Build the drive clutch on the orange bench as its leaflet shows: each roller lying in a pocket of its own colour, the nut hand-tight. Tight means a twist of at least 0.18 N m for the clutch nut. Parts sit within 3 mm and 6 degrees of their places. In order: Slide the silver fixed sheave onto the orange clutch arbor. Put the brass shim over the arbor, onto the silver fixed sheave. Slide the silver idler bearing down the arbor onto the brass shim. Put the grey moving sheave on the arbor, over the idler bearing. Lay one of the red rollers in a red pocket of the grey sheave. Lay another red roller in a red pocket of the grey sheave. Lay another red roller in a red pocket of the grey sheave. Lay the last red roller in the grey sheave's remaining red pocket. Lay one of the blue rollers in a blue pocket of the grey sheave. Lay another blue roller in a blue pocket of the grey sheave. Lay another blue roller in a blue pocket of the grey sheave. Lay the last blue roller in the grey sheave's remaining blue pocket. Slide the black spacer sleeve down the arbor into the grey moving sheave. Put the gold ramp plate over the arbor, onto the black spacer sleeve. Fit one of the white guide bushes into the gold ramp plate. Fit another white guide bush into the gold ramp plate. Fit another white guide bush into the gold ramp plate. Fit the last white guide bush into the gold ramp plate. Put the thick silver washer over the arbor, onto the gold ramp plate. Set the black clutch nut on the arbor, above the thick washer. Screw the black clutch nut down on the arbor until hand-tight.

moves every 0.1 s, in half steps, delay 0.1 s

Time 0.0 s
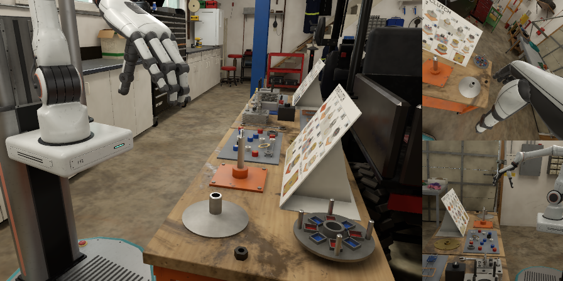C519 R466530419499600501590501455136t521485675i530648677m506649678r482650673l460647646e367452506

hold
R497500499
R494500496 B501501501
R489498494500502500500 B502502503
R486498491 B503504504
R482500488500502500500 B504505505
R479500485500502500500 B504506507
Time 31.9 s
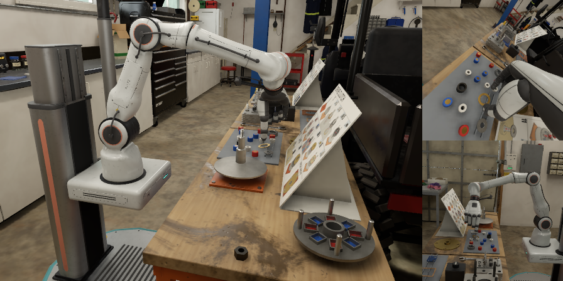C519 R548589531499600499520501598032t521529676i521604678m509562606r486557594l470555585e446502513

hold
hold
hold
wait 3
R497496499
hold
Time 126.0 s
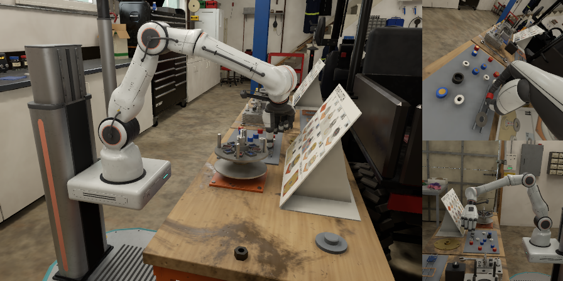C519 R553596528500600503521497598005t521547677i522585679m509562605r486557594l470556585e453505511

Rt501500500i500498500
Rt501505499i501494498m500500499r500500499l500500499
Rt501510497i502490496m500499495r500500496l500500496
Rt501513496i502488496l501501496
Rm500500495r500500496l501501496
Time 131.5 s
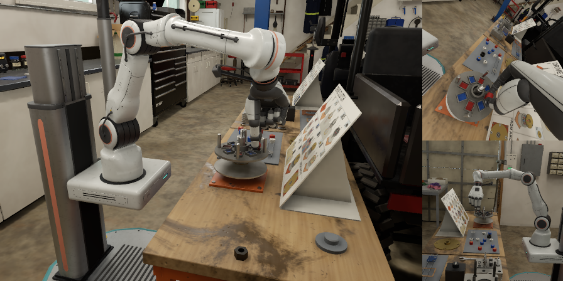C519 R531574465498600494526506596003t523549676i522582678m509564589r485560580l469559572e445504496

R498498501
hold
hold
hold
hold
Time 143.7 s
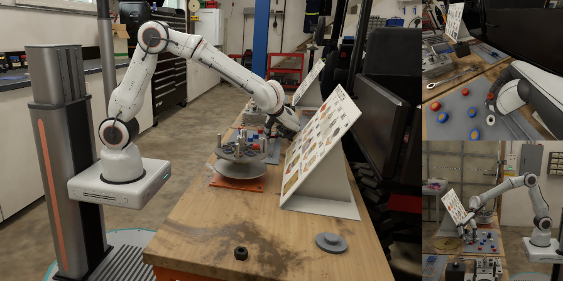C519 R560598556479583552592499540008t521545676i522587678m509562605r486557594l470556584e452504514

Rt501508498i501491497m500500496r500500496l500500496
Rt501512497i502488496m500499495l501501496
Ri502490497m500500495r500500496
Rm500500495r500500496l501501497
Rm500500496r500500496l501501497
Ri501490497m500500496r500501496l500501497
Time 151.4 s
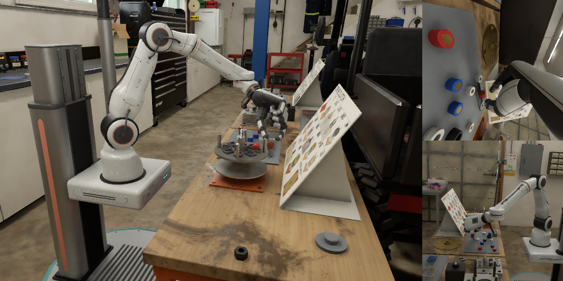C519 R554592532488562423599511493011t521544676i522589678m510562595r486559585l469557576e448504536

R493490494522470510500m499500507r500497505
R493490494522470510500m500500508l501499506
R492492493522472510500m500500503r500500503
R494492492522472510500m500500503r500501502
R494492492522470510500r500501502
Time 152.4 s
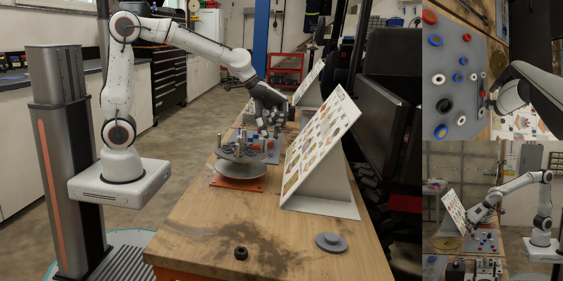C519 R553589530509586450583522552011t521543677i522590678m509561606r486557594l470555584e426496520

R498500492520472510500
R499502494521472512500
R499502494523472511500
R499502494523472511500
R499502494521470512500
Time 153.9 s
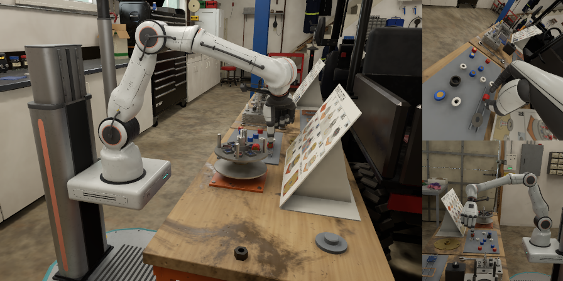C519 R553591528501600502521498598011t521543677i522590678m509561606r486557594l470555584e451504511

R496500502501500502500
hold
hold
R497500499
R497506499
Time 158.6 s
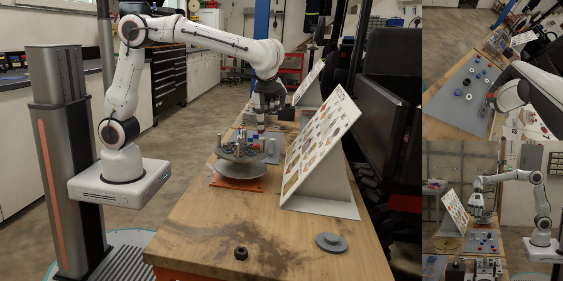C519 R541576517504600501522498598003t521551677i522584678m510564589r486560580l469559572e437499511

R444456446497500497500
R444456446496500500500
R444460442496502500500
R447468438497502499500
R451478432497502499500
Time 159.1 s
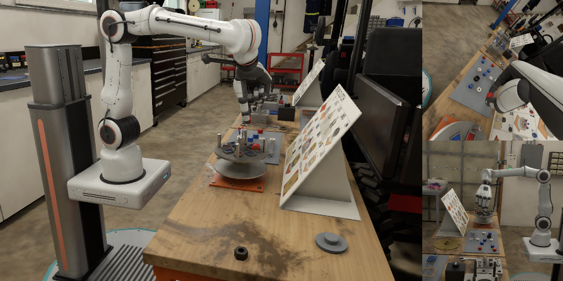C519 R526565502509600498524500597002t521551677i522584678m510564589r486560580l469559572e423496514

R458488424
R460496419496500502500
R462498418496502500500
R464500422
R466506426497500499500
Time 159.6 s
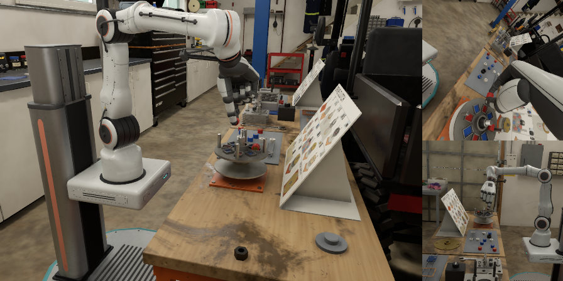C519 R514561482512599496525501597002t521551677i522584678m510564589r486560580l469559572e420496513

R473522442
R485544467
R494552487
R498542496
R497524499
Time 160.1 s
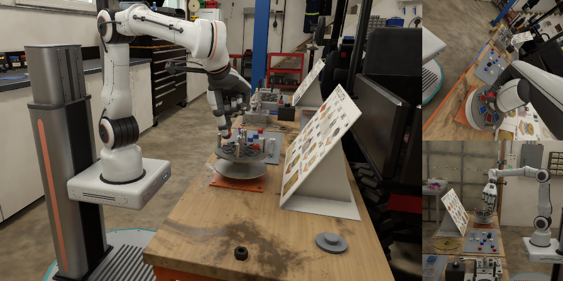C519 R509569469513599496525501597002t521551677i522584678m510564589r486560580l469559572e422496510

R498510501
hold
R500498500t502513496r499501499
hold
hold
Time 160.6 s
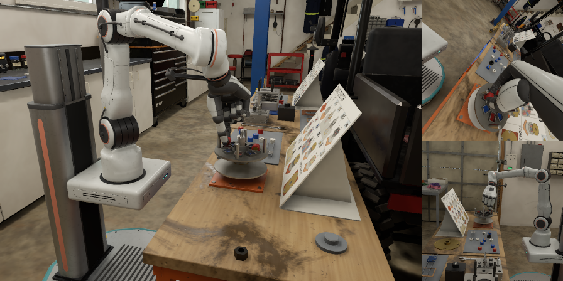C519 R509572469513599495525502597002t521551677i522584678m510564589r486560580l469559572e423496510

R497502499
R497504499
R497504499
R497504499
R498504501
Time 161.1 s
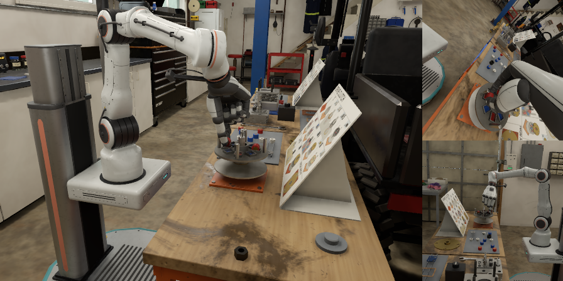C519 R508573469513599495525502597002t521551677i522584678m510564589r485561579l469559572e423496510

R498504501
R500504500
R500506500
R500500500
hold
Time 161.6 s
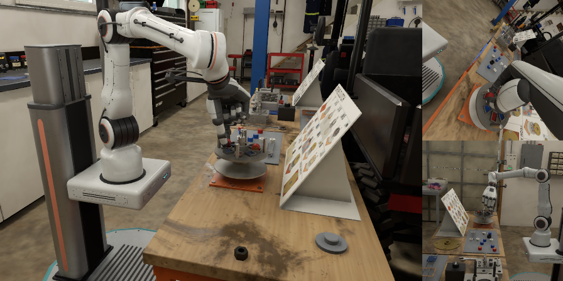C519 R508574469513599495525502597002t522551676i522585678m510564589r485561579l469559572e423496510

hold
hold
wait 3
R498500501
hold
R499498503
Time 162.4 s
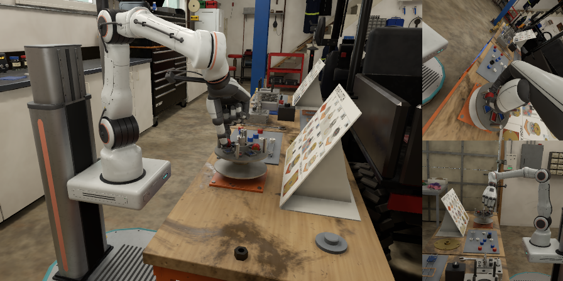C519 R508574469513599495525502597002t521551676i522585678m510564589r485561579l469559572e423496510

hold
hold
R501498502
hold
hold
hold
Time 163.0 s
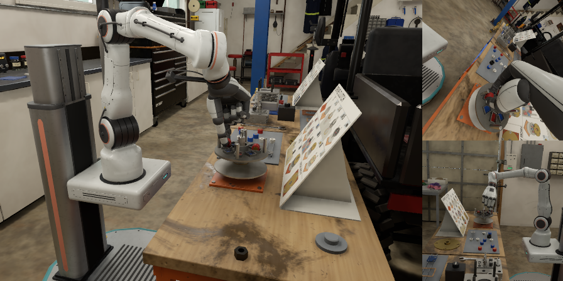C519 R509574470513599495525502597002t522551676i522585678m510564589r485561579l469559572e423496510

hold
hold
R498500501
hold
R500500500
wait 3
R498500501
R498502501
R498504501
R500504500
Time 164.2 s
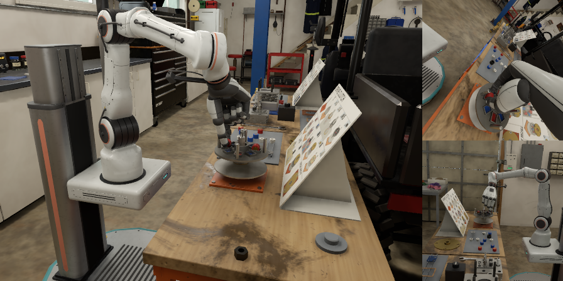C519 R509574470513599495525502597002t522551676i522585678m510564589r485561579l469559572e423496510

R499504498
hold
R497502499
R498504501
hold
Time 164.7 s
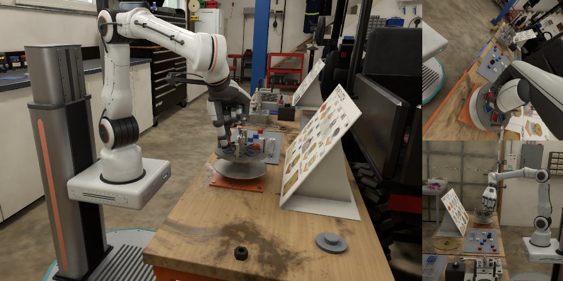C519 R509575469513599495525502597002t522551676i522585678m510564589r485561579l469559572e423496510

hold
Rt502509498i502489497
Rt501503499i501496499
Rt500499500i500501500
hold
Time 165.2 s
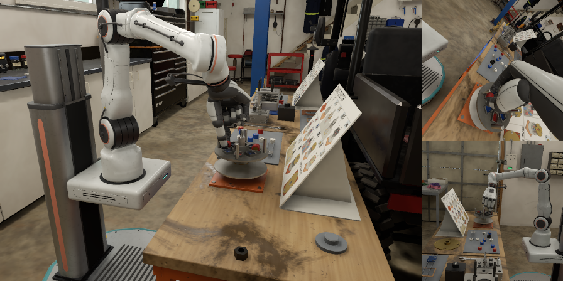C519 R509576469513599495525502597003t522550677i522584678m510564589r485561579l469559572e423496510

Rt500499500i499502500
Rt500498500i499502500
Rt500496500i499504500
hold
Rt499496500i499504500
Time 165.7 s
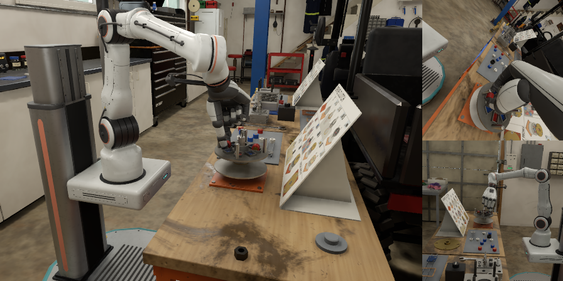C519 R509576469513599495525502597006t522548676i522587678m510564589r485561579l469559572e423496510

Rt499496500
R500498500t499496500i499504500
R500484500i499504500
R500466500
R499446498t499500500i500498500m499497516r501496514l501496513
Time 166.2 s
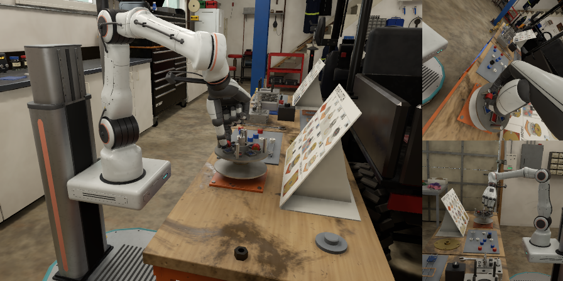C519 R509573469513599495525502597012t522544676i521591678m510564589r485561579l469559572e423496510

R498436501t500506499i501492499m499497514r501496512l501497511
R498446501t500499500i500499500m499499514r500498512l501498510
R500466500t501504500i501496499m500501503r500500503l501500502
R500484500t500498501i500501501m500501502r500500502l501500501
Rt500502500i500496499r500500499
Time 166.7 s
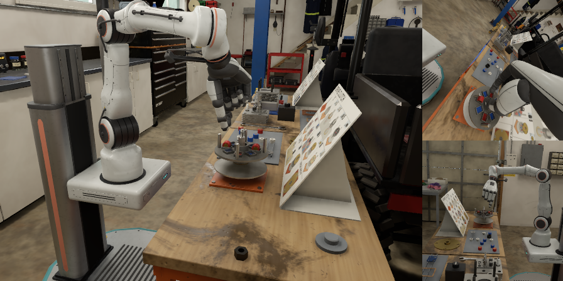C519 R508561469513599495525502597007t522547676i522588678m509562604r486557593l470556584e422496511

Rt500498500i500501500m500500501r500500501l500500501
Rt500498500
R501500502500502500500t500495501i499505501
R513498514502502504500
R528496531503502507500t500497500
R547496549505504511500
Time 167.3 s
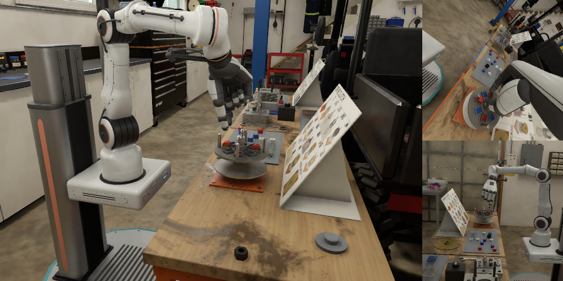C519 R510561471512599495526501597012t521543677i522589678m509562605r486557594l470556585e422496510

R560496563506506513500
R567496568507508515500
R565496569507508515500
R564496567509508514500
R561496571510508511500
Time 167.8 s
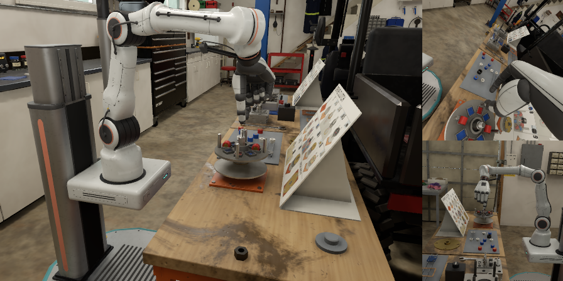C519 R525560487497600500531501595013t521542676i522590678m509562605r486557594l470556585e432498507

R552502573510506511500
R539510579508506512500
R530520583508508512500
R521524587508508512500
R516526587510506511500
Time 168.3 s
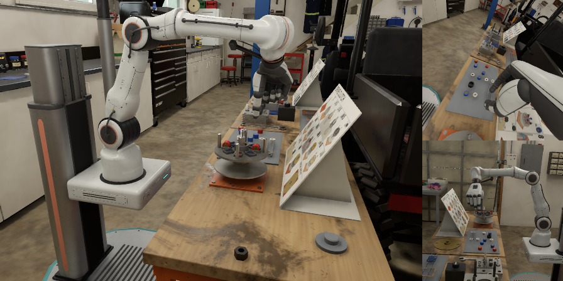C519 R537562509483598507537500593013t521542676i522590678m509562605r486557594l470556585e443501507

R516528587509506509500
R518528586507508510500
R518526586508508512500
R517526585510508511500
R518526586510508511500
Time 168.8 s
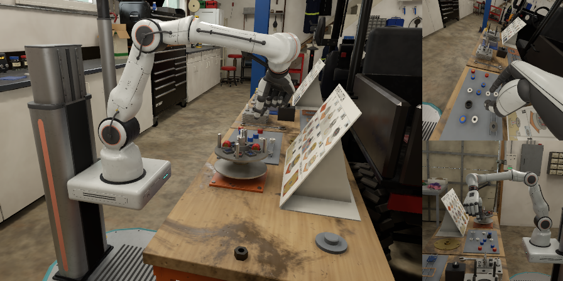C519 R542569533471595514543500590013t521542676i522590678m509562605r486557594l470556585e450503511

R519526588510508511500
R519526588508506512500
R518526586508506512500
R516528587510508513500
R515528585510510511500
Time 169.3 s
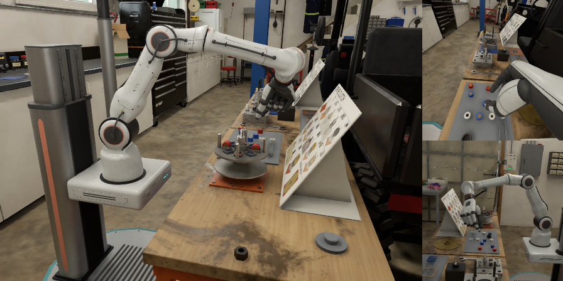C519 R547576555460589521547500588013t521542676i522590678m509562605r486557594l470556585e459508516

R515532579508508512500
R508542556506506508500
R505552531
R499544512504504500500
R498534501
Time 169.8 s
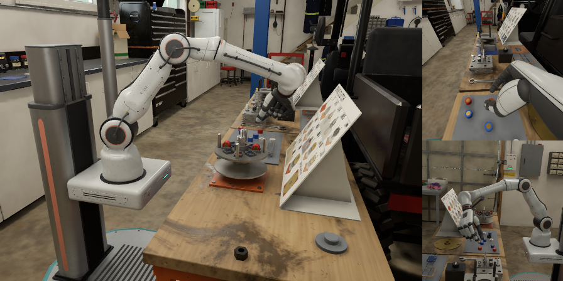C519 R550587576452583528552501586013t521542676i522590678m509562605r486557594l470556585e467513521

R498518496
hold
hold
hold
hold
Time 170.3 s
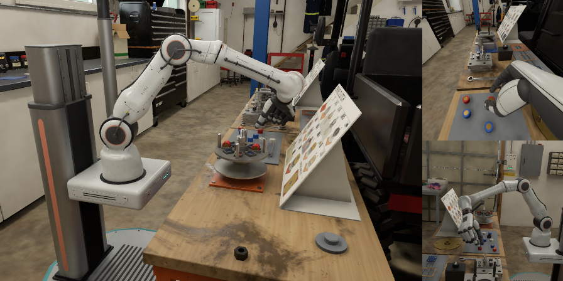C519 R550592576452582530553500585013t521542676i522590678m509562605r486557594l470556585e468513521

hold
R498496496
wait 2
R497498499
hold
R497500499
R497504499
R499510498
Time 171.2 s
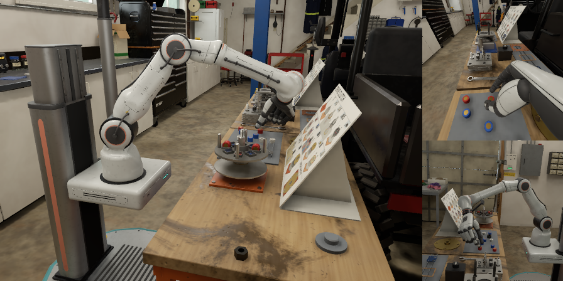C519 R550592576452583530553500585013t521542676i522590678m509562605r486557594l470556585e468513521

R499514498
R500516500501500497500
R498518501
R497514499
R499510498
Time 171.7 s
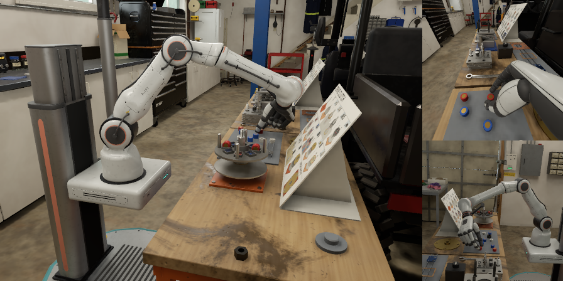C519 R551597576453583530553499585013t521542676i522590678m509562605r486557594l470556585e469514521

R499504498
hold
hold
R497498499t500505500i500495500
hold
Rt500505500i501494500
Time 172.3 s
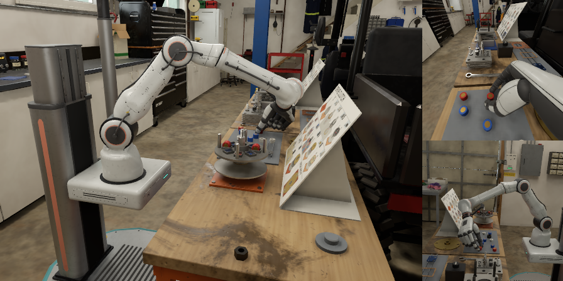C519 R551598576453583530553499585010t521544676i522588678m509562605r486557594l470556585e469514521

Rt499500500i500498500
Rt500504499i501494498m500500499r500500499l500500499
Rt501509497i502490496m500500495r500500496l500500496
Rt501513496i502488496l501500496
Rm500500495r500500496l501501496
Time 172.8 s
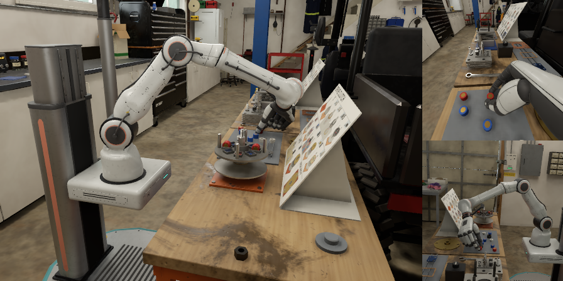C519 R551598576453583530553499585007t521545676i523584678m509562602r486557591l470556582e469514521

Rm500500496r500500496l501501496
Rm500500496r500500496
Rm500500496r500501496l500501497
Rt501507498i501492498m500500496r500501496l500501497
Rt501504499i500495499m500500496r500501496l500501497
